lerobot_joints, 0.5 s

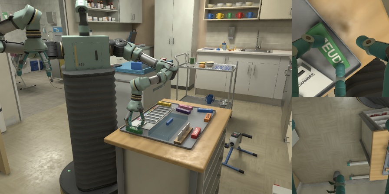R joints 104 53 -71 121 -123 143 108, 374 -254 392, 0 0 -100, 0 100 0, 142, tips 0 -82 147, 71 41 147, -71 41 147. L joints 56 51 -83 123 -146 84 -11, 400 178 48, 13 -21 -97, 50 -83 25, 57, tips 0 37 146, 32 -18 146, -31 -18 146. Torso joints 371. Base. Camera 1453 -159 584, -88 35 -31, 37 93 0
{"right_j1.pos": 103.6, "right_j2.pos": 53.3, "right_j3.pos": -70.9, "right_j4.pos": 121.4, "right_j5.pos": -122.5, "right_j6.pos": 143.1, "right_j7.pos": 107.6, "right_grip.pos": 100, "right_thumb_x.pos": 0.0, "right_thumb_y.pos": -81.8, "right_thumb_z.pos": 146.7, "right_index_x.pos": 70.7, "right_index_y.pos": 40.8, "right_index_z.pos": 146.7, "right_middle_x.pos": -70.7, "right_middle_y.pos": 40.8, "right_middle_z.pos": 146.7, "left_j1.pos": 56.3, "left_j2.pos": 50.8, "left_j3.pos": -83.1, "left_j4.pos": 122.5, "left_j5.pos": -146.2, "left_j6.pos": 84.0, "left_j7.pos": -10.7, "left_grip.pos": 40, "left_thumb_x.pos": 0.0, "left_thumb_y.pos": 36.7, "left_thumb_z.pos": 146.3, "left_index_x.pos": 32.0, "left_index_y.pos": -18.2, "left_index_z.pos": 146.5, "left_middle_x.pos": -31.4, "left_middle_y.pos": -18.2, "left_middle_z.pos": 146.4, "t1.pos": 370.7, "forward.pos": 0.0, "left.pos": 0.0, "turn_left.pos": 0.0}

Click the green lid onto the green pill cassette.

{"right_j1.pos": 103.6, "right_j2.pos": 53.1, "right_j3.pos": -71.3, "right_j4.pos": 120.8, "right_j5.pos": -122.8, "right_j6.pos": 143.0, "right_j7.pos": 107.1, "right_grip.pos": 100, "right_thumb_x.pos": 0.0, "right_thumb_y.pos": -81.8, "right_thumb_z.pos": 146.7, "right_index_x.pos": 70.7, "right_index_y.pos": 40.8, "right_index_z.pos": 146.8, "right_middle_x.pos": -70.7, "right_middle_y.pos": 40.8, "right_middle_z.pos": 146.8, "left_j1.pos": 53.9, "left_j2.pos": 50.2, "left_j3.pos": -83.3, "left_j4.pos": 120.0, "left_j5.pos": -147.3, "left_j6.pos": 81.1, "left_j7.pos": -10.9, "left_grip.pos": 40, "left_thumb_x.pos": 0.0, "left_thumb_y.pos": 36.7, "left_thumb_z.pos": 146.8, "left_index_x.pos": 31.1, "left_index_y.pos": -18.6, "left_index_z.pos": 146.6, "left_middle_x.pos": -31.1, "left_middle_y.pos": -18.1, "left_middle_z.pos": 146.4, "t1.pos": 370.4, "forward.pos": 0.0, "left.pos": 0.0, "turn_left.pos": 0.0}
